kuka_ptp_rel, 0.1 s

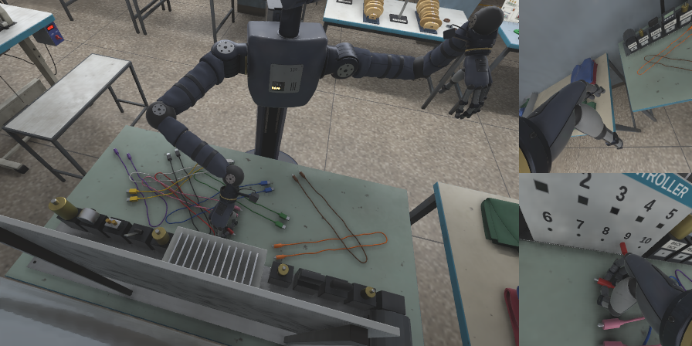R joints 78 43 -101 97 -144 69 -63, 616 -222 -4, 17 20 -97, 75 -66 0, 2, tips 17 33 106, 18 58 108, 7 43 74, -10 41 66, -22 39 59. L joints -6 83 62 107 91 -109 12, 354 497 376, 0 0 -100, -100 0 0, 96, tips 15 12 123, 21 -106 124, 4 -106 125, -13 -107 122, -28 -104 102. Torso joints 657. Base. Camera 954 -179 862, -57 8 -82, 6 100 5

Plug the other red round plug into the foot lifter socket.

R: GRIP(0.4)
R: SET_thumb({thumb_x 0.5, thumb_y 4.5, thumb_z -2.9})
R: SET_index({index_x 0.8, index_y -3.6, index_z -3.2})
R: SET_middle({middle_x 0.0, middle_y 0.0, middle_z -1.6})
R: SET_ring({ring_x 0.0, ring_y 0.1, ring_z -0.9})
R: SET_little({little_x 0.6, little_y 0.6, little_z -1.3})
